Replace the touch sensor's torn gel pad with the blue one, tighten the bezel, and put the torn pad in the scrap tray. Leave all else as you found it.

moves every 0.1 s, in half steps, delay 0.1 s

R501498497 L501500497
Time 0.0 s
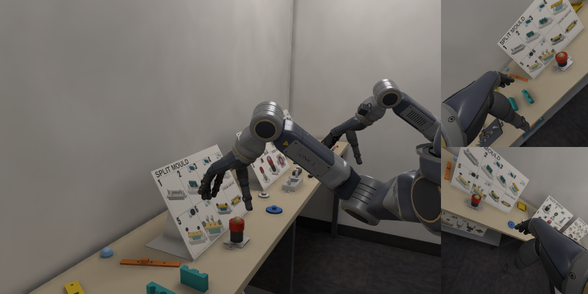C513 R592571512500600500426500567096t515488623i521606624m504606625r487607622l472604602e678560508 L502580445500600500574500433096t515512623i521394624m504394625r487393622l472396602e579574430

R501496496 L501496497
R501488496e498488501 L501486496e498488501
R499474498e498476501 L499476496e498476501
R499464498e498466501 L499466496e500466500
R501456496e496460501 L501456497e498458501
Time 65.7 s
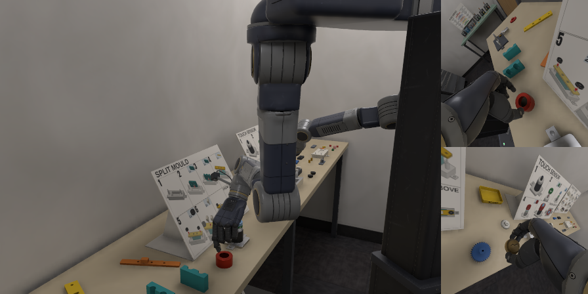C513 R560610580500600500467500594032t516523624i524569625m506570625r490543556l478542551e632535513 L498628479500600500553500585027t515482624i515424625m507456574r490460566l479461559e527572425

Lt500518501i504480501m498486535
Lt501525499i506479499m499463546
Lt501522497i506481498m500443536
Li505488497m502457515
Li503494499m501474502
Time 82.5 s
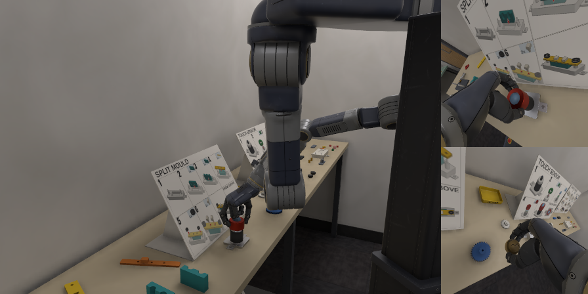C513 R560609580500600500467500594032t515523624i524569625m506570625r490543556l478542551e632536513 L510626511500600500600500498044t516483624i524424625m506424625r491460559l479460554e530572428

L501500497500610500500t503460486r499499498l500499498
L501498497500602500500
L501500496502592499500
L501500496502584499500r500499499l500499499
L501500496502578499500
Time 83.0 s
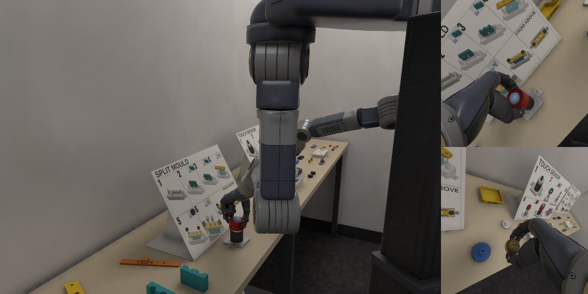C513 R559609580500600500467500594032t515523624i524569625m506570625r490543556l478542551e632536513 L510626511500600499563499422044t516483624i524424626m505424625r490459557l479459551e525572411

L499500498500572500500
L499500498500570500500t502461486r500498499
L499500496499570498500
L499500496499570498500
L499500498500572500500
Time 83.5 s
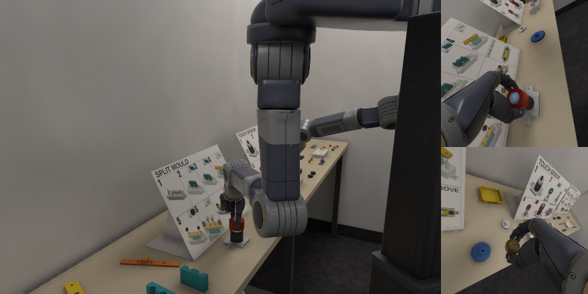C513 R560609580500600500467500594032t515523624i524569625m506570625r490543556l478542551e632536513 L510626510499600500498500400043t516482624i524424626m505424625r490457556l478459551e526572409

L499500498500582500500
L501498497499592498500
L501500497499598498500e504488616
L501500497500606500500
L501498497500610500500
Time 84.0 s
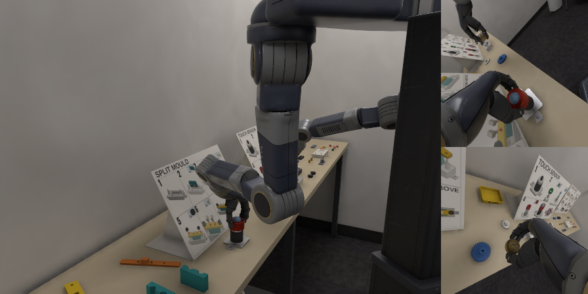C513 R560609580500600500467500594032t515523624i524569625m506570625r490543556l478542551e632536513 L510626510500600500427500431044t515483624i524424626m505424625r490457556l478459551e528572430

L499498498498612501500
L501498497499612503500
L501498497501610502500
L501498497500610500500
L501498497498610501500
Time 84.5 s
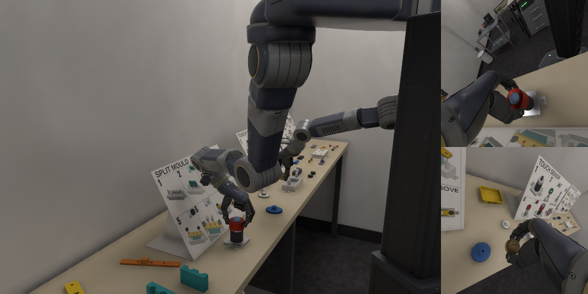C513 R559610580500600500467500594032t515523624i524569625m506570625r490543556l478542551e633536513 L510626511501600501407500537044t515483624i524424626m505424625r490457556l478459551e517561459

L501498497499582503500
L501498497501538502500
hold
hold
hold
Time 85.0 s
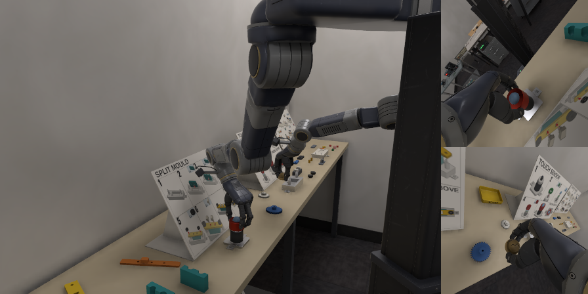C513 R560609580500600500467500594032t515523624i524569625m506570625r490543556l478542551e633536513 L510626511500600500435500576044t515483624i524424626m505424625r490457556l478459551e516557464

hold
hold
L503496497
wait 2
Lt501471493i498515497m501514496
Rt502517496i499491498m500493498 Lt500491499i499505499m500504499
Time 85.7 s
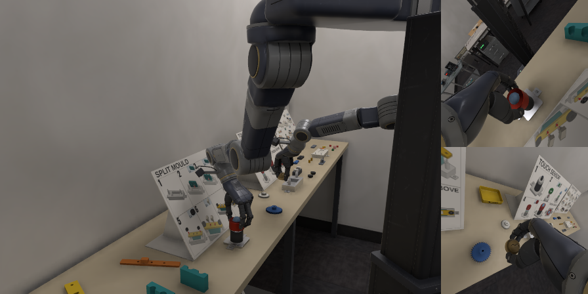C513 R559610580500600500467500594032t515523624i524569625m506570625r490543556l478542551e633536513 L510626511500600500435500576044t515483624i524424626m505424625r490457556l478459551e516557463

Lt500501500i500499500m500499500
Lt500502500i500497500m499498500
Lt500502500i500496500m500497500
Lt500503499i500496500m500496500
Lt500507500i500494500m500493500r500501502l501502503
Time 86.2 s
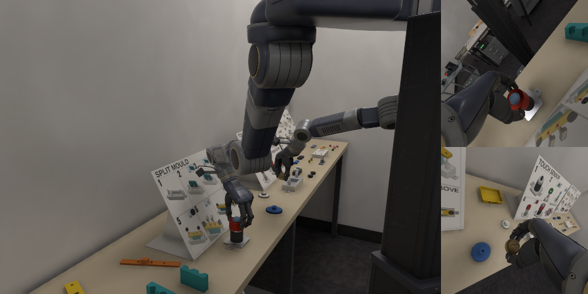C513 R560609580500600500467500594032t515523624i524569625m506571625r490543556l478542551e633536513 L510626511500600500435500576050t515487624i524421626m505422625r490457556l478459551e516557463

Lt500505500i500496500m501496500r500502506l500502505
Lt500502500r500502504l500501504
Lt500499500r500501506l500501505
L499498496500490500500t500498500r500501505
L501498497500450500500l501500504
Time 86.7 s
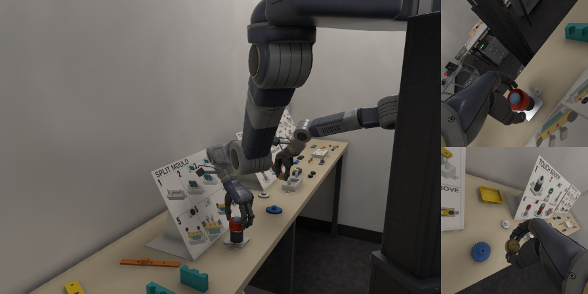C513 R560610580500600500467500594032t515523624i524569625m506571625r490543556l478542551e633536513 L510626511500600500434500575060t515491624i524416626m506416625r490459563l478461557e516557463

L501500497500410500500
L501500497500392500500r500500501
L499498496500390500500e535538438
L501498496502390499500
L501500497502390499500
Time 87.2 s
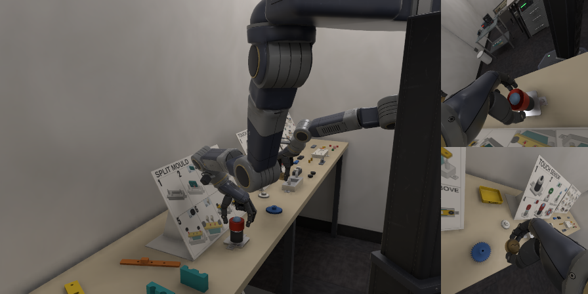C513 R560610580500600500467500594032t515523624i524569625m506571625r490543556l478542551e633536513 L510626511500600500400500498059t515490624i524416626m506416625r490460566l479461560e523567447

L501500497500390500500
L501500497500392500500
L501500497500398500500
L501500497500404500500
L502500499503412501500
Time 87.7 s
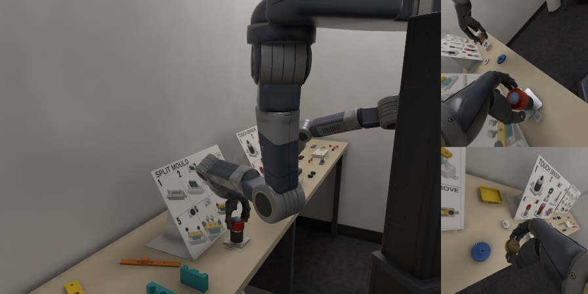C513 R560609580500600500467500594032t515523624i524569625m506571625r490543556l478542551e632536513 L510626510500600499441499419059t515490624i524416626m506416625r490460566l479461560e529573425

L502500499503422501500
L504500501502430499500
L506500500500432500500
L504500499500430500500
L504498499502430499500
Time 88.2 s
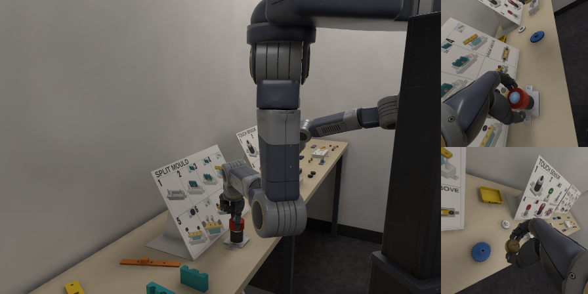C513 R560609580500600500467500594032t515523624i524569625m506571625r490543556l478542551e632536513 L510626510500600499510499401059t515490624i524416626m506416625r490460566l479461560e525572408

L502500499500428500500
L500500500500422500500
L500498500501414502500
L499498498501404502500
L500498500500394500500
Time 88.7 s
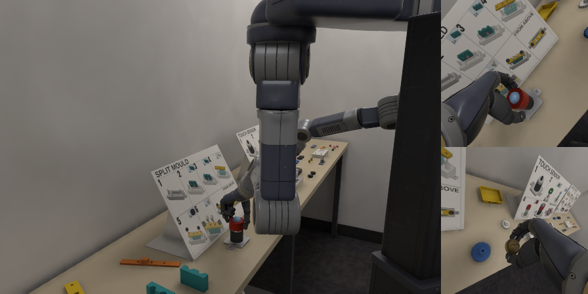C513 R560609580500600500467500594032t515523624i524569625m506571625r490543556l478542551e632536513 L510626510500600500579500438059t515490624i524416626m506416625r490460566l479461560e526573416

L500498500500390500500
L501498497500390500500e550482609
L501500497499388498500
L503500497499388496500
L501498496497388499500
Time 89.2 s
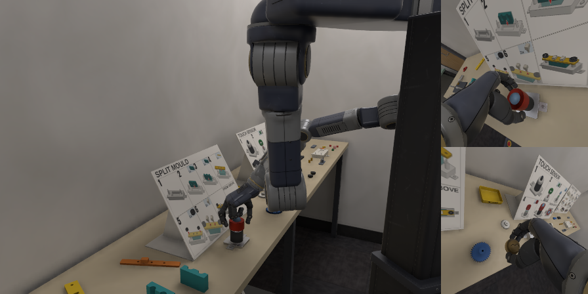C513 R560609580500600500467500594032t515523624i524569625m506571625r490543556l478542551e632536513 L510626511500600501597500526059t515490624i524416626m506416625r490460566l479461560e535570438

L501498497497396499500
L501498497499432498500
L501498497
L501498496500496500500
hold
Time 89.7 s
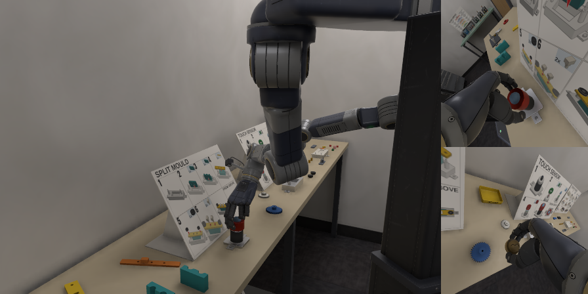C513 R560610580500600500467500594032t515523624i524569625m506571625r490543556l478542551e632536513 L510626511500600500555500583059t515490624i524416626m506416625r490460566l479461560e538560458

hold
hold
hold
L497500499
L497502499
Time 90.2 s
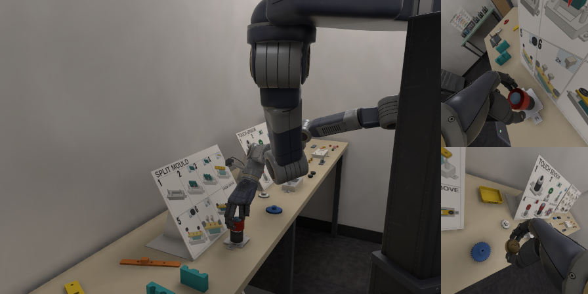C513 R560610580500600500467500594032t515523624i524569625m506571625r490543556l478542551e632536513 L510626510500600500555500583059t515490624i524416626m506416625r490460566l479461560e538560458

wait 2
L499498498
hold
Lt500495500i500505500m500505500
hold
Lt500495500i500505500m500505500
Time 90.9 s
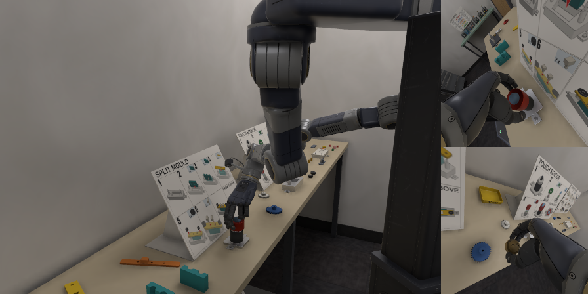C513 R560609580500600500467500594032t515523624i524569625m506571625r490543556l478542551e632536513 L510626511500600500555500583057t515489624i524417626m506417626r490460566l479461560e538560458

Lt500496500i500505500m500505500
Lt500496500i500505500m500505500
Lt500501500i500502500m500501500
Lt501487498i499506499m500506498r500500499l500500499
Lt502472494i498513498m499513496r500500497l500500497
Lt503460487i498520495m499519493
Lt503461488r500500497l501500497
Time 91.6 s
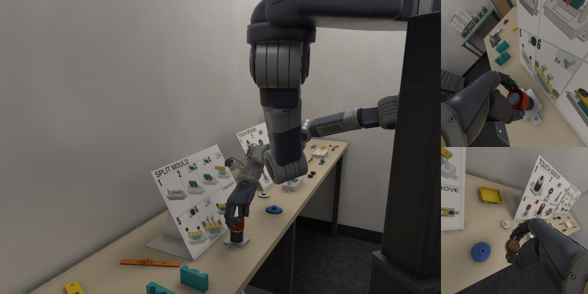C513 R560609580500600500467500594032t515523624i524569625m506571625r490543556l478542551e632536513 L509626511500600500555500583045t515484624i524424625m506423625r490460565l479461559e538560458

L501498496500520500500t503460487i498521495m500521493r500500497l501499498
L499498496500564500500l501499498
L499498496500598500500i497521495r500500497l500500498
L501498496500610500500
L499498498500610500500r500499497l500500498
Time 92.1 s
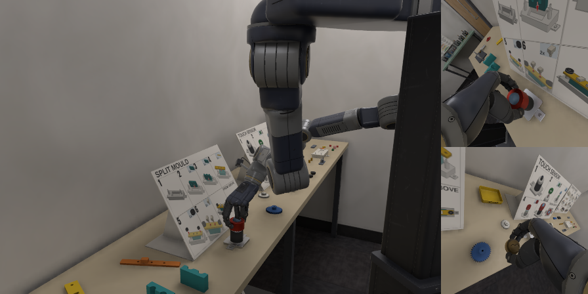C513 R560610580500600500467500594032t515523624i524569625m506571625r490543556l478542551e633536513 L509626511500600500584500554044t515483624i524425625m506424625r491460560l479460555e537566447

L499500498500610500500
L501500496501610502500
L501498496502610499500r499499498l500499498
L499498496500604500500
L501500496501596502500
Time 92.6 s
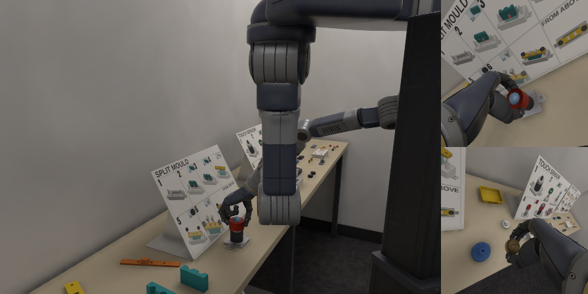C513 R560610580500600500467500594032t515523624i524569625m506571625r490543556l478542551e632536513 L510626511501600499584499446044t516483624i524424625m506424625r490459557l479459552e525573415

L501500496502588499500r500498499l500499499
L499500496501578497500
L499500496500572500500
L499498496500568500500
L499500496502568499500
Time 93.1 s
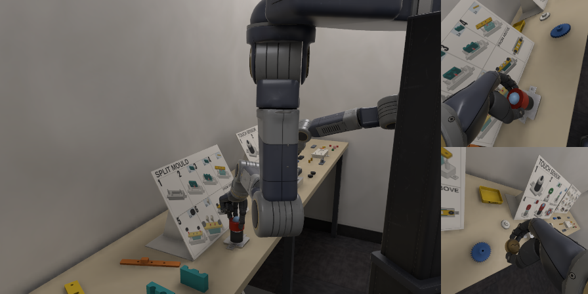C513 R560609580500600500467500594032t515523624i524569625m506571625r490543556l478542551e632536513 L510626511500600499529499404044t515483624i524424625m506424625r490457555l478458551e525572408

L499500496502570499500
L497498497499570498500
L497500497499576498500
L499500498499586498500
L499498498499596498500
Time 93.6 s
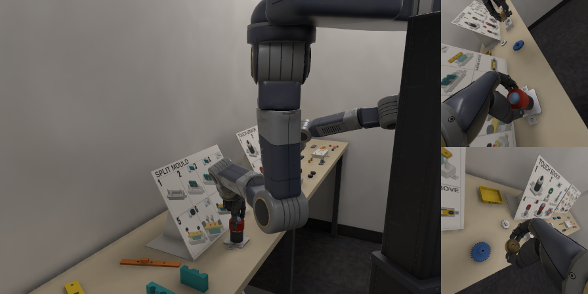C513 R560609580500600500467500594032t515523624i524569625m506571625r490543556l478542551e632536513 L510626511499600500455500411044t515483624i524424625m506424625r490457555l478458551e528573422

L499498498499604498500e496482623
L499498498499608498500
L499498498500610500500
L499498498500610500500
L499498498500610500500
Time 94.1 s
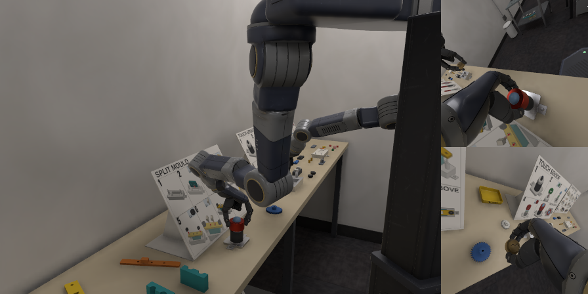C513 R560610580500600500467500594032t515523624i524569625m506571625r490543556l478542551e632536513 L510626510500600501402500478044t515483624i524424625m506424625r490457555l478458551e524568445

L500498500498610501500
L500498500498610501500
L499498498500596500500
L499498498500556500500
hold
